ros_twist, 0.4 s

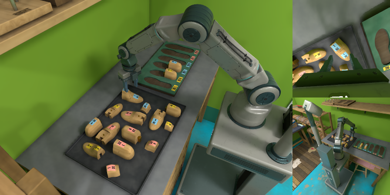R 625 56 92, -1 0 -100, -39 -92 0, 54. Base. Camera 202 727 802, 31 -63 -71, -90 -44 0

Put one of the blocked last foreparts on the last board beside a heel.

twist: {linear: {x: 0.000, y: 0.000, z: 0.003}, angular: {x: 0.00, y: -0.02, z: 1.05}}
gripper: {position: 0.054}
cmd_vel: {linear: {x: 0.000, y: 0.000}, angular: {z: 0.000}}
